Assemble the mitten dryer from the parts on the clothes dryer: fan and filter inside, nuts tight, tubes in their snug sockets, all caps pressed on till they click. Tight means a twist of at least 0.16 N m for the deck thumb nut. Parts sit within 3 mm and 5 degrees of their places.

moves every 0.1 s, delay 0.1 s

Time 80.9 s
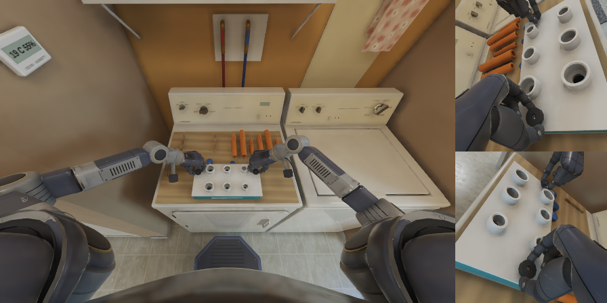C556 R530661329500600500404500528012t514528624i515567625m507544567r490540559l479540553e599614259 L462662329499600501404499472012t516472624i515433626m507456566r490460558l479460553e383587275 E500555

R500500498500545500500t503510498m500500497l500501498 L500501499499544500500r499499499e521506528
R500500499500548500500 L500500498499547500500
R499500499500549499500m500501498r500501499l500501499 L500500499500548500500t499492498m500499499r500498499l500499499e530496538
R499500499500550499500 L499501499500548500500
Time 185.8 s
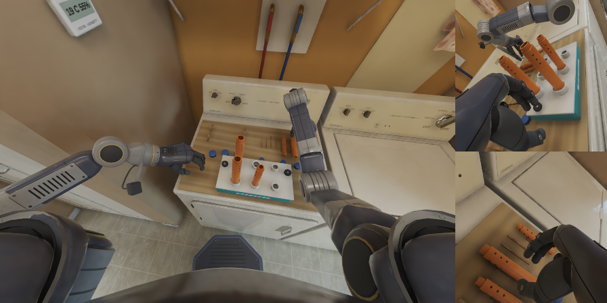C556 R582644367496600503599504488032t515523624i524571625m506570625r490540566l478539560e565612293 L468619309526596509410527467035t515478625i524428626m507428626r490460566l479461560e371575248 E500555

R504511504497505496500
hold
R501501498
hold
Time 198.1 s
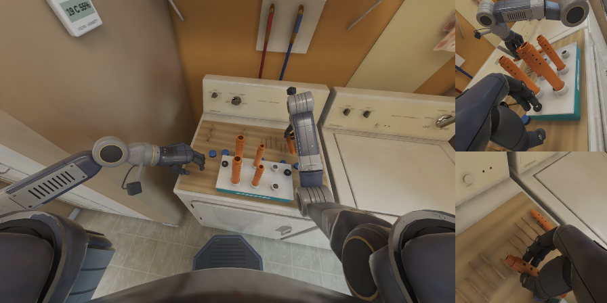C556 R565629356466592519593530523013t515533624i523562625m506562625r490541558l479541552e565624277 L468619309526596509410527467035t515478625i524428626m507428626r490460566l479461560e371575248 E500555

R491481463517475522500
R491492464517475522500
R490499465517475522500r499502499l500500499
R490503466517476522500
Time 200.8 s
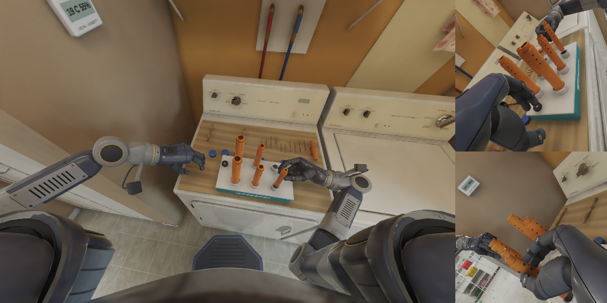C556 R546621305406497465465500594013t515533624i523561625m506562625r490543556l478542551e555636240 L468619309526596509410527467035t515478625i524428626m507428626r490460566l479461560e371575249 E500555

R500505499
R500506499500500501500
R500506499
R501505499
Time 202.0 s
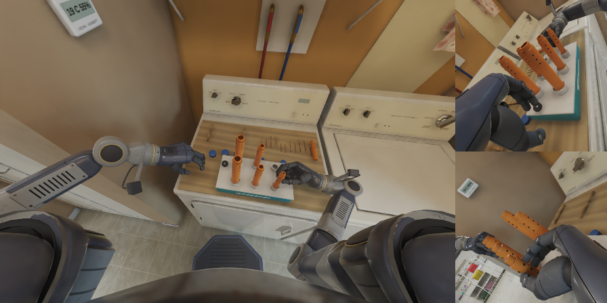C556 R546628305406494465465500594013t515533624i523561625m506562625r490543556l478542551e554636240 L468619309526596509410527467035t515478625i524428626m507428626r490460566l479461560e371575249 E500555

R500503499
hold
hold
Rm500490496
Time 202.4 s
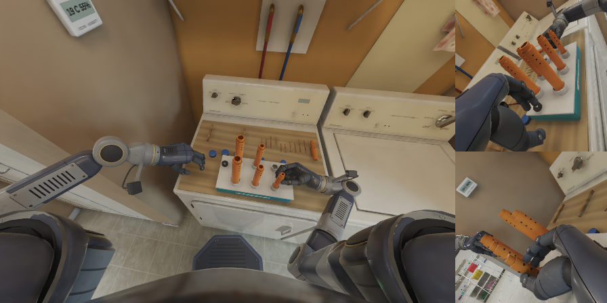C556 R546629305406494465465500594013t515533624i523561625m506562625r490543556l478542551e554636240 L468619309526596509410527467035t515478625i524428626m507428626r490460566l479461560e371575249 E500555

Rt501510497i499495498m500495498
R501498499t500499500i500501500m499500500
R502498499t500498500i500502500m500502500
R504499500t500498500i500503500m500503500
R511499503t500497500i500504500m500504500
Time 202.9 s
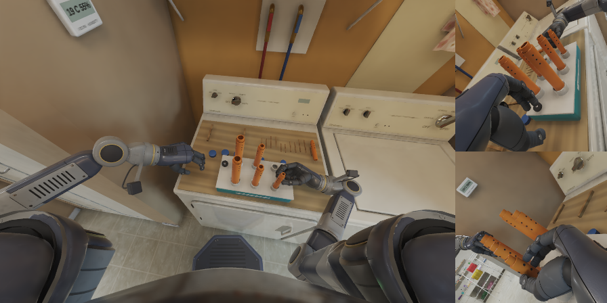C556 R547629305406494465465500594018t514531624i523564625m506564625r490543556l478542551e555636240 L468619309526596509410527467035t515478625i524428626m507428626r490460566l479461560e371575249 E500555

R520497507498502498500i500503500e520498505
R527486513494507493500t500497500m500502500r500498504l501499504
R530474518491512489500t501497500l500499503
R529471521487517484500i500501500r500498507l501498505
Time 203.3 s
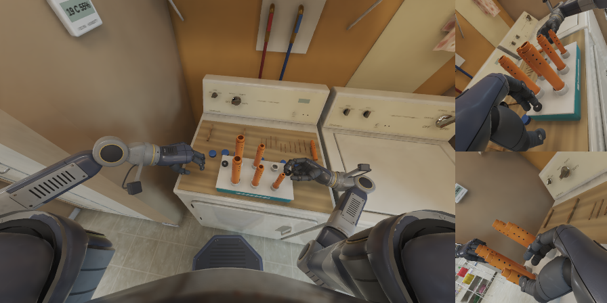C556 R557623312403501475475511596025t515527624i523567625m506567625r490542559l478541553e563635243 L468619309526596509410527467035t515478625i524428626m507428626r490460566l479461560e371575248 E500555

R528474523484521480500t500499500r500499504l500499503
R528483525482523478500r500500504
R528492526482523478500r500500502l500500502
R526496526482523479500r500500502
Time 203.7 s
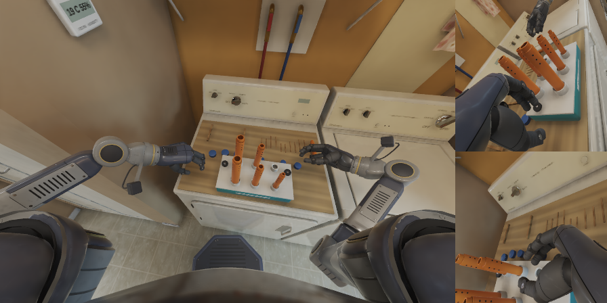C556 R570617324405530504515538591026t515526624i523568625m506567625r490541564l478539557e573632246 L468619309526596509410527467035t515478625i524428626m507428626r490460566l479461560e371575249 E500555

R525497526482523479500r500500502l501500502
R525497526482523478500
R525496526483523478500l501500501
R525498527483523478500l500500501
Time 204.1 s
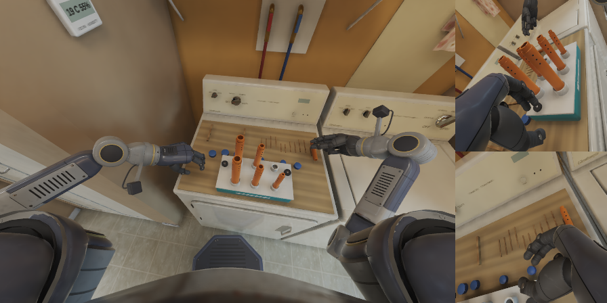C556 R582617337425562521558548566026t515526624i523568625m506567625r490541566l479539559e585625254 L468619309526596509410527467035t515478625i524428626m507428626r490460566l479461560e371575249 E500555

R524502528482523478500
R524514529482523478500r500499500e520474532
R524526529482523478500
R524538529482523478500
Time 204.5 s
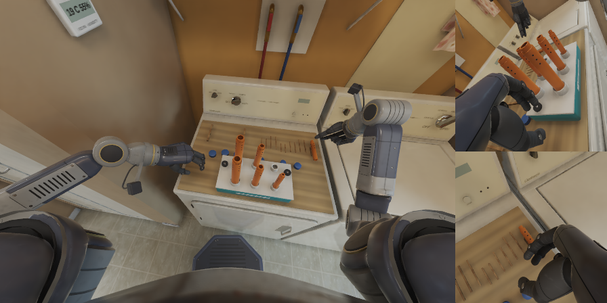C556 R595623350458588522589536528026t515526624i523568625m506567625r490540566l478539559e594615268 L468619309526596509410527467035t515478625i524428626m507428626r490460566l479461560e371575248 E500555

R522545529482523478500
R520544525483520480500
R518539522486518482500
R514530516489514486500
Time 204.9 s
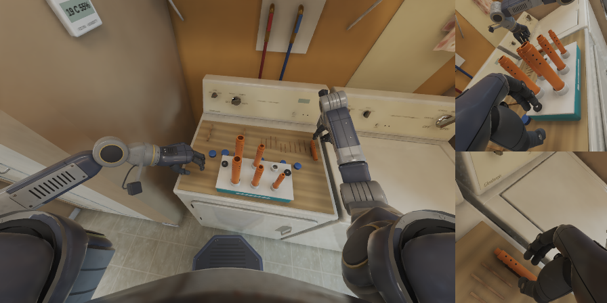C556 R605642362491599507599509493026t515526624i523568625m506567625r490540566l478539559e589607284 L468619309526596509410527467035t515478625i524428626m507428626r490460566l479461560e371575248 E500555

R509520508493509491500
R504511502497505496500
R501504499
R500501498499500500500
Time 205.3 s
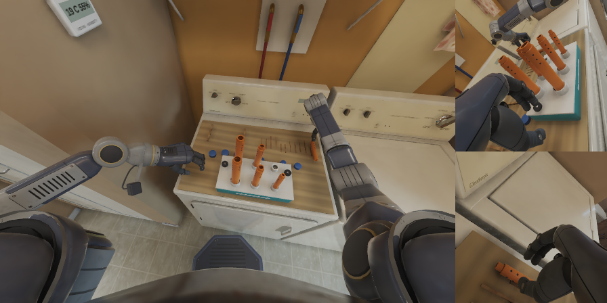C556 R608647364500600501599501483026t515526624i523568625m506567625r490540566l478539559e586604290 L468619309526596509410527467035t515478625i524428626m507428626r490460566l479461560e371575248 E500555

hold
hold
R499502499
R499504499
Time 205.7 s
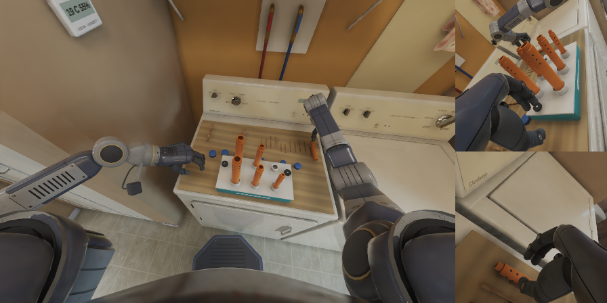C556 R608648364500600500599500483026t515526624i523568625m506567625r490540566l478539559e585603290 L468619309526596509410527467035t515478625i524428626m507428626r490460566l479461560e371575248 E500555

R499509499500499500500
R499516498e499502499
R499520498
R500520499
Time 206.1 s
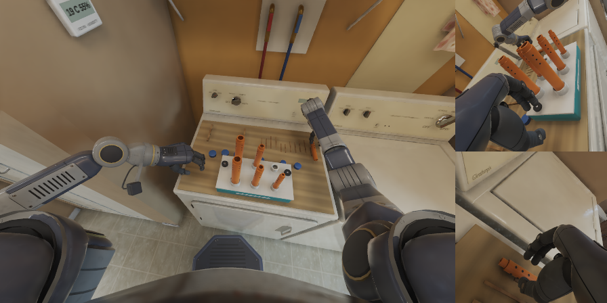C556 R608654364500600500599500484026t515526624i523568625m506567625r490540566l478539559e585605290 L468619309526596509410527467035t515478625i524428626m507428626r490460566l479461560e371575248 E500555

R500515499
R500508499i500501500
R500503499t500508500i500492500m500496500
R500501498t500509500i500490500
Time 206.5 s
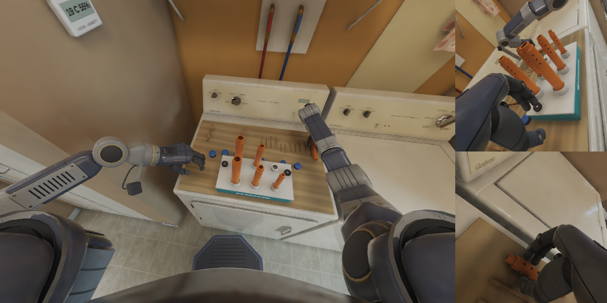C556 R608659364500600500599500484023t515528624i523566625m506566625r490540566l478539559e584606289 L468619309526596509410527467035t515478625i524428626m507428626r490460566l479461560e371575248 E500555

Rt500503500i500496500m500496500
Rt500498500i500501500m500496500
R500500499m500496501
Rt501505499i500497499m500499499
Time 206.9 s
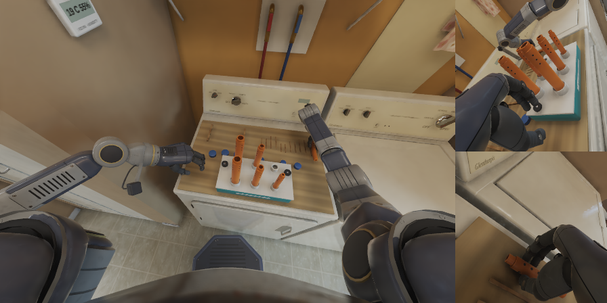C556 R608659364500600500599500484019t515529624i524563625m506562626r490540566l478539559e584606289 L468619309526596509410527467035t515478625i524428626m507428626r490460566l479461560e371575248 E500555

R499497499t502515496i499492498m500496497r500501498l501500498
R499492499t503523492i498489496m500491495r500500497
R497480497502498502500t502523492i498488496m500489495r500500497l501500497
R494467493505494505500r500500497
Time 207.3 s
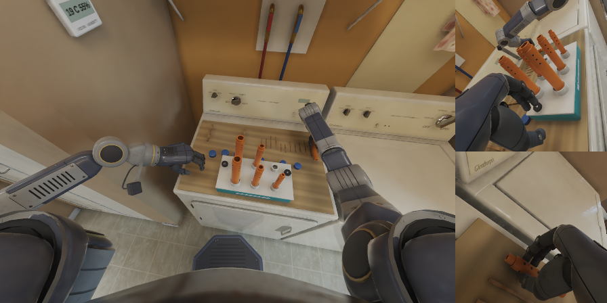C556 R607655364499600501599502486014t515533624i523562625m506562624r490540563l479539557e585606288 L468619309526596509410527467035t515478625i524428626m507428626r490460566l479461560e371575248 E500555

R488460488508489510500t502521492r500500497l501500498
R482456483511483514500r500500497l500500498e518512470
R478454480514480517500r500500497l500500498e516513468
R475452479516478520500e510513470
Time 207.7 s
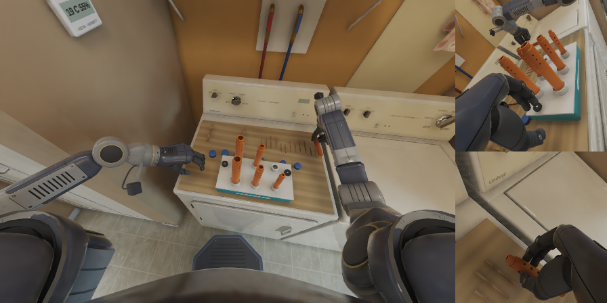C556 R599636358478596515597521510013t515533624i523561625m507562624r490540560l479539554e592611276 L468619309526596509410527467035t515478625i524428626m507428626r490460566l479461560e371575248 E500555

R474457479516476521500r500501497l500501498
R473470479517475521500
R472483479517475522500
R472494479517475522500r500501499l500501499
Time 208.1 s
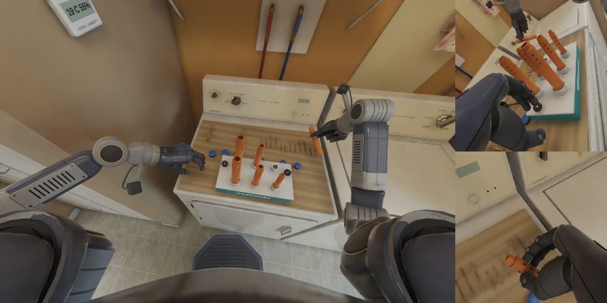C556 R586622350443579522576541551013t515533624i523561625m507562624r490541557l478540552e590619263 L468619309526596509410527467035t515478625i524428626m507428626r490460566l479461560e371575248 E500555

R472500480517475522500
R472503481518475522500
R472503481518476522500r499501499l500501499
R471503481517476522500
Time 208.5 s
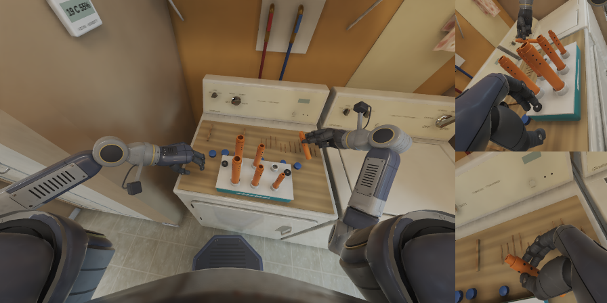C556 R572621341415550512536541584013t515533624i523561625m507562624r490542556l478542551e580628252 L468619309526596509410527467035t515478625i524428626m507428626r490460566l479461560e371575249 E500555

R471503482517475522500
R471503482517476522500
R471502482517476521500
R471502483517477520500
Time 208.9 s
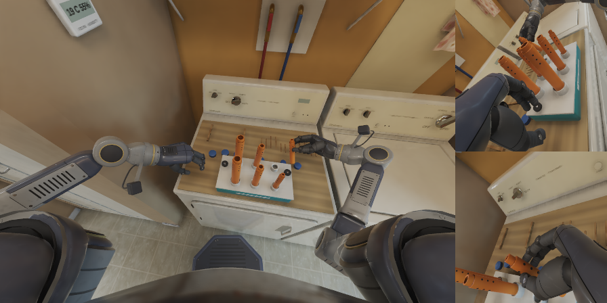C556 R558621332403520487491521597013t515533624i523561625m507562624r489542556l478542551e573631250 L468619309526596509410527467035t515478625i524428626m507428626r490460566l479461560e371575248 E500555

R474502485515480518500
R481501489510485513500
R489500493506491508500
R495500496503496503500
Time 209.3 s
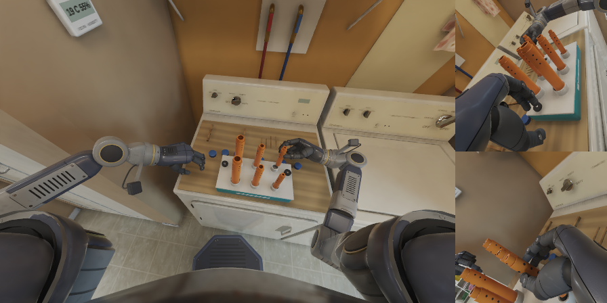C556 R550621327406504466466500594013t515533624i523561625m507562624r489542556l478542551e571632252 L468619309526596509410527467035t515478625i524428626m507428626r490460566l479461560e371575248 E500555

R499500498501499501500
hold
hold
hold
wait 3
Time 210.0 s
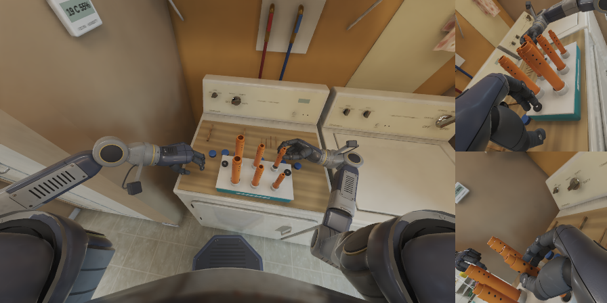C556 R550621327406503465465499594013t515533624i523561625m507562624r489542556l478542551e571632252 L468619309526596509410527467035t515478625i524428626m507428626r490460566l479461560e371575248 E500555

R500500499499500502500
R500501499498500503500
R500503499497500503500
R500504499497500503500
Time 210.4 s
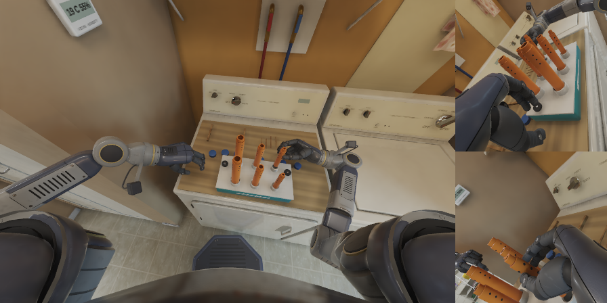C556 R550622327406499465465501594013t515533624i523561625m507562624r489542556l478542551e571632252 L468619309526596509410527467035t515478625i524428626m507428626r490460566l479461560e371575248 E500555

R500504498e503499498
R500505498
R500505499
R500505499
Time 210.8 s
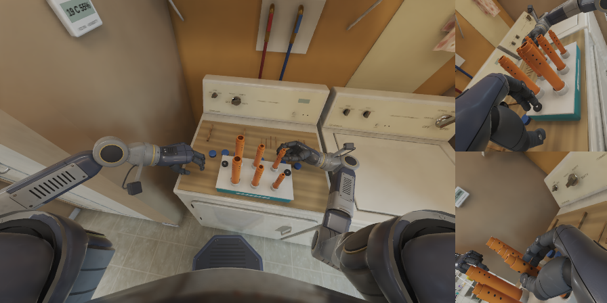C556 R549624327406497465465502594013t515533624i523561625m507562624r489542556l478542551e571632251 L468619309526596509410527467035t515478625i524428626m507428626r490460566l479461560e371575248 E500555

R500505499
R500505499
R500505499
R500505499
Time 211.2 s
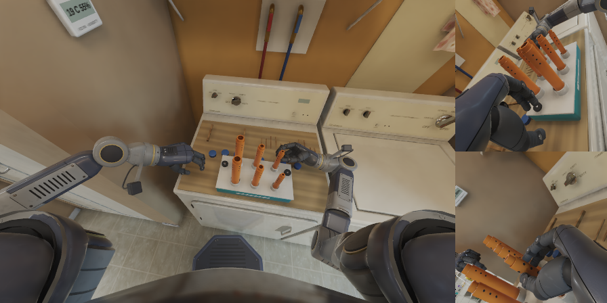C556 R549627327406497465465502594013t515533624i523561625m507562624r489542556l478542551e571632251 L468619309526596509410527467035t515478625i524428626m507428626r490460566l479461560e371575248 E500555

R500505499
R500505499
R500505499
R500503499
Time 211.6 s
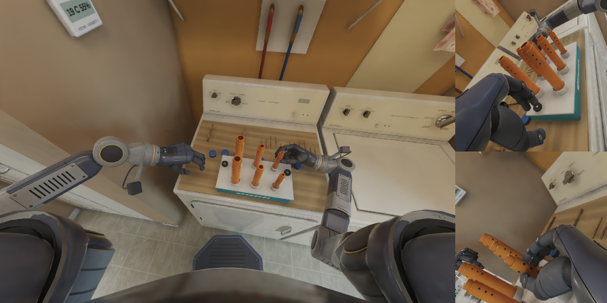C556 R549629327406497465465502594013t515533624i523561625m507562624r489542556l478542551e571632252 L468619309526596509410527467035t515478625i524428626m507428626r490460566l479461560e371575248 E500555

R500501499
hold
hold
Rt501512496i499493498m499494498 L505499506500499501500t500506500i500494500m500494500
R501498499t500502500i500499500m500499500 L510500516499497503500
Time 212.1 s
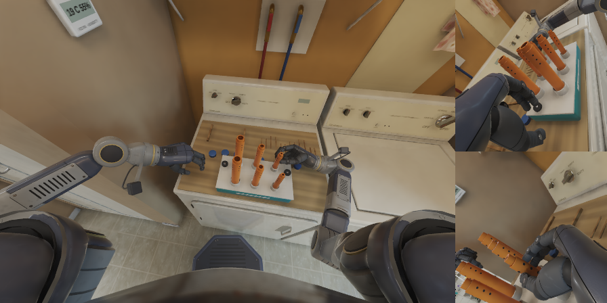C556 R549630327406497465465502594014t515533624i523561625m507562624r489542556l478542551e571632252 L468619309526596509410527467036t515479625i524428626m507428626r490460566l479461560e371574251 E500555

Rt500499500i500501500m500501500 L517504530497495505500t500505500
R504499501t500498500i500503500m500503500 L525509541497493506500e519479566
R512500504t500498500i500504500m500504500 L530520548497492507500e528482570
R520500506501500498500t500497500 L531532550497491508500
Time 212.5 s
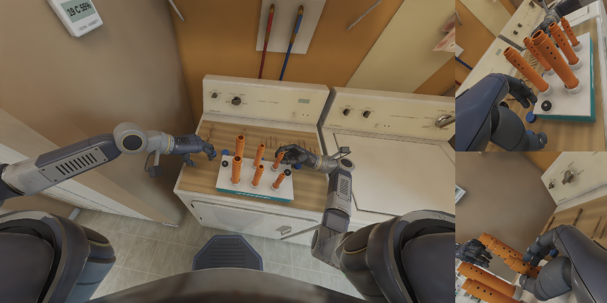C556 R551629327406498465465502594019t515530624i523564625m506564625r489542556l478542551e573631253 L477622324517598507411518459047t515484625i524422626m507422626r490460566l479461560e379567277 E500555

R523498506504499490500t500497500i500502500r500498502l500499501 L531542550497491508500
R523496505507499482500t500497500i500502500m500501500r500498506l501498505 L530546549497491508500
R521495504510500474500m500501500r500499505l500499503 L525543543497492507500e547515540
R518494503512500468500t501496500i500504500m500504500l501499505 L520535534498493506500
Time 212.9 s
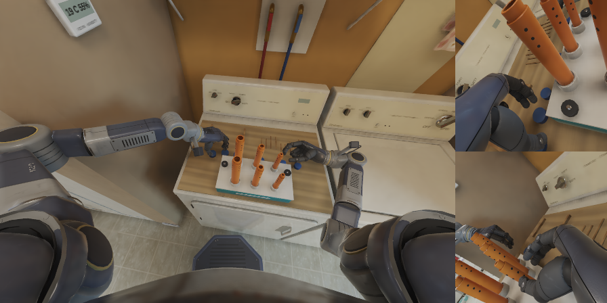C556 R560629330408518465465502594025t514527624i523567625m506567625r490540560l478540554e581627256 L489641346505600501415505447047t515484625i524422626m507422626r490460566l479461560e399572299 E500555

R515494503513500466500t501492500i500508500m500508500r500500502l500500503 L512522521
R514494502514499466500l500500502 L504510509500498501500
R513496502513499466500t500495500r500500502l500500502e513493497 L499503502
R513501502513500466500r500500502
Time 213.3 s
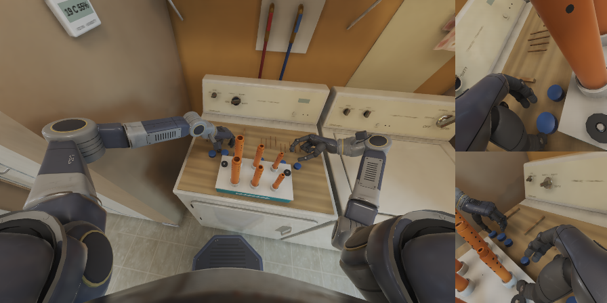C556 R569629332431567474465501594040t515520624i523575625m506574625r490540563l478540557e587624256 L494649354500600500418500442047t515484625i524422626m507422626r490460566l479461560e407575303 E500555

R513514502513500466500
R512527502513500467500r500500502
R511535503512499469500l501499501
R510536502511499471500
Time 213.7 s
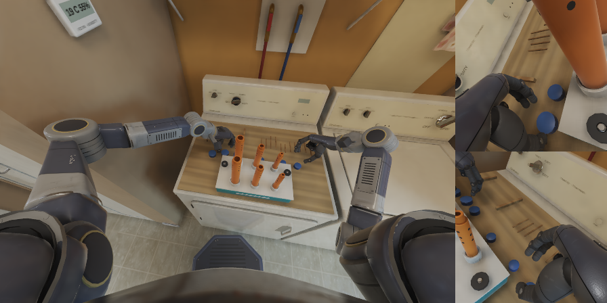C556 R576639334474596490465500594042t515518624i523575625m506575625r490540565l478540559e582627250 L494649354500600500418500442047t515484625i524422626m507422626r490460566l479461560e407575303 E500555

R507527500508500480500
R503515499504500489500
R501506499502500495500
hold
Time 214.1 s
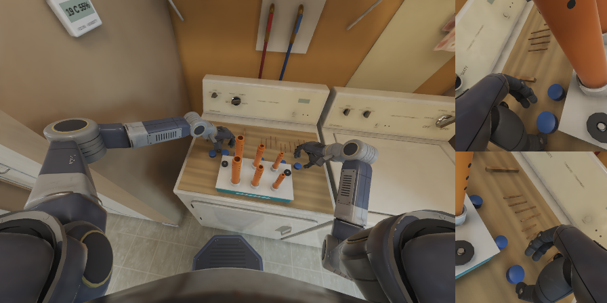C556 R580649335499600499465500594042t515518624i523575625m506575625r490540566l479539560e575631245 L494649354500600500418500442047t515484625i524422626m507422626r490460566l479461560e407575303 E500555

hold
hold
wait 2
R499499499 L498499499
L497499499
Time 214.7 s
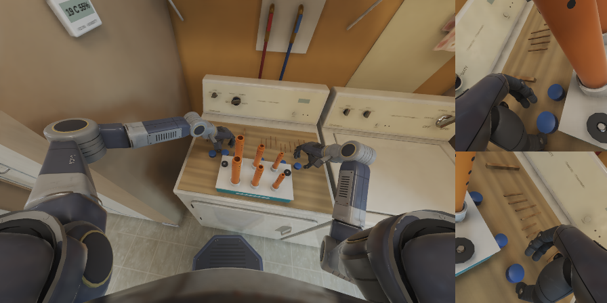C556 R580649335500600500465500594042t515518624i523575625m506575625r490540566l479539560e575631245 L494649355500600500418500442047t515484625i524422626m507422626r490460566l479461560e406575303 E500555

hold
R499499499
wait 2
L501501499
L501503499500500501500
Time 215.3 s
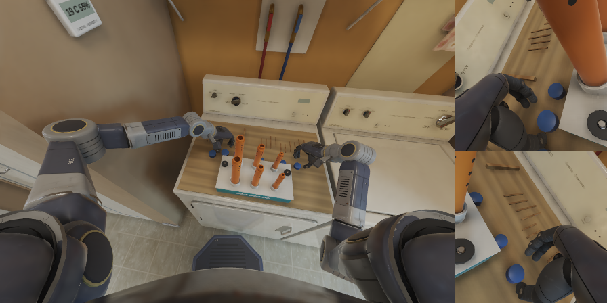C556 R580649335500600500465500594042t515518624i523575625m506575625r490540566l479539560e575631245 L493649355500600500418500442047t515484625i524422626m507422626r490460566l479461560e406575303 E500555

L501510499
L501517498
L500519498
L500516499e504508500
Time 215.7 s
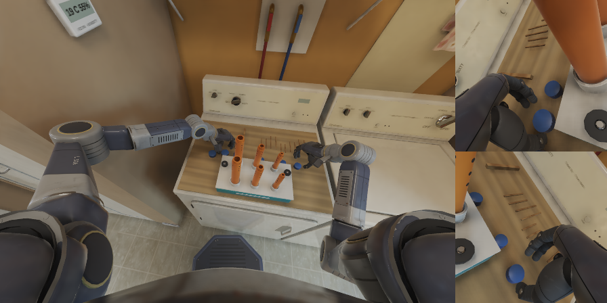C556 R580649335500600500465500594042t515518624i523575625m506575625r490540566l479539560e575631245 L494655354499600500418499442047t515484625i524422626m507422626r490460566l479461560e408579303 E500555

L500510499e504504501
L500504499t500495500i499503500m500503500
L499501499t500493500i499506500m500506500
L499501499
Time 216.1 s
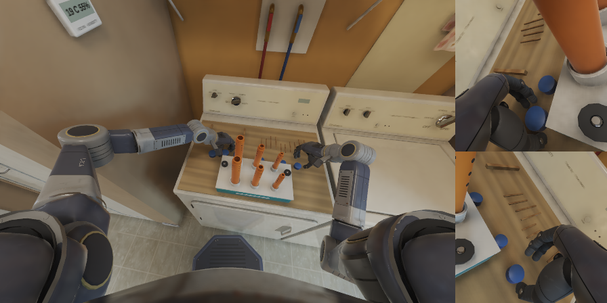C556 R580649335500600500465500594042t515518624i523575625m506575625r490540566l479539560e575631245 L494659355499600500418499442043t515482625i524424626m507424626r490460566l479461560e409580303 E500555

Lt500495500i500506500m500506500
Lt500495500i500505500m500506500
L500499498t501493498i500503499m500503498r500500499
Lt501485496i499506498m499505497r500500497l500500498
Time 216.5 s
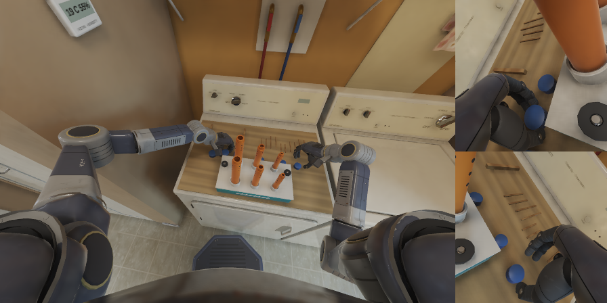C556 R580649335500600500465500594042t515518624i523575625m506575625r490540566l479539560e575631245 L494659355500600500418499442033t515477625i524429626m507430626r490460566l479461560e409580303 E500555

L500495499t502479494i499509498m499508497l501500497
L500488499t502480494i499511497m499509497r500500497
L499474499t502479494i499513497m500510497r500500497l501499497
L499461499t501485497i499511498m500508498r500500497e492477501
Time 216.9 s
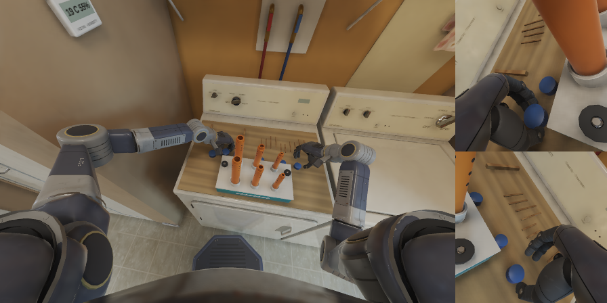C556 R580649335500600500465500594042t515518624i523575625m506575625r490540566l479539560e575631245 L494656354499600500418499442030t515475624i524429625m506430625r490460563l479461557e408577303 E500555

L500452499t501486497i499509498m500507498r500500497l500500498e493471502
L500447499r500500497l500500498e494471501
L500445499t502483496i499509498l500500498e495472500
L500446498t502481495i499510498m500507498r500499498l500499498e497473500
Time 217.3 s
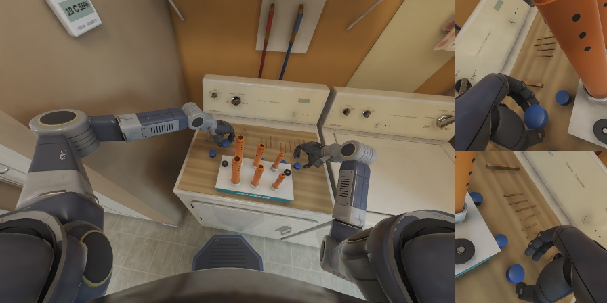C556 R580649335500600500465500594042t515518624i523575625m506575625r490540566l479539560e575631245 L494634355500600500418500442030t515476624i524430625m506431625r490460559l479460554e405564304 E500555

L502446494500504500500t502480494i499511497m500508497l500499498e497476498
L506445489500510500500r500499499e498480498
L512447479500520500500t502481495r499499499l500499499e503487501
L518450471500529500500e509492505
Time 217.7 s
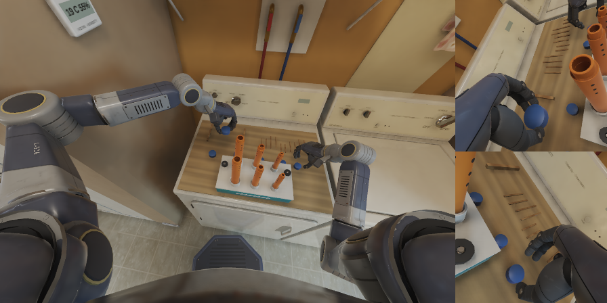C556 R580649335500600500465500594042t515518624i523575625m506575625r490540566l479539560e575631245 L496610351499600501413500451030t515475624i524430625m506431625r490459557l478459552e404555303 E500555

L521461466500534500500e515499509
L522476464499535500500t502480495r500499499e520507512
L519493469499530500500e519510511
L514506477500523500500e517511509
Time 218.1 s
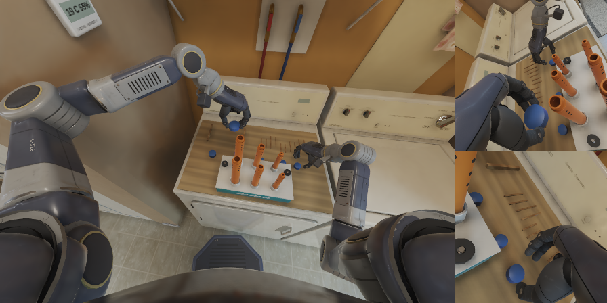C556 R580649336500600500465500594042t515518624i523575625m506575625r490540566l479539560e575631245 L505596337500600501400500499030t515475624i524430625m506431625r490458556l478459551e411556307 E500555

L508509486500514500500t503482495i498510498m500507498r500499499
Lt502487497i498507499m500505499
L499500498499501500500
Li499508498
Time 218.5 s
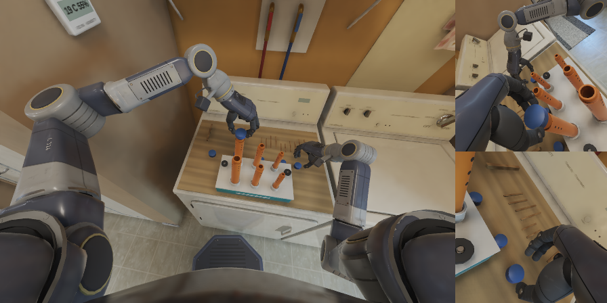C556 R580648335500600500465500594042t515518624i523575625m506575625r490540566l479539560e575631245 L508598332500600501401499517030t515475624i523429626m507431625r490457556l478459551e413558308 E500555

hold
hold
L500501499
L499503500
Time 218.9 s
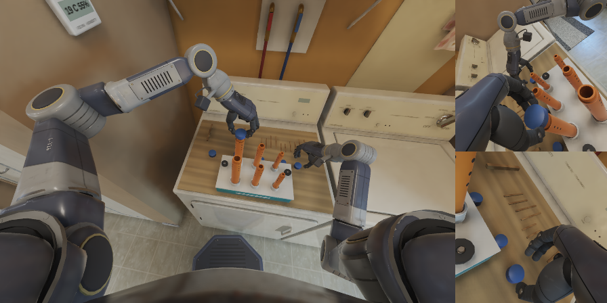C556 R580648335500600500465500594042t515518624i523575625m506575625r490540566l479539560e575631245 L508598332500600500401500517030t515475624i523429625m507431625r490457556l478459551e413558308 E500555

L499504500
L499504499
L499505499500500499500
L499505499
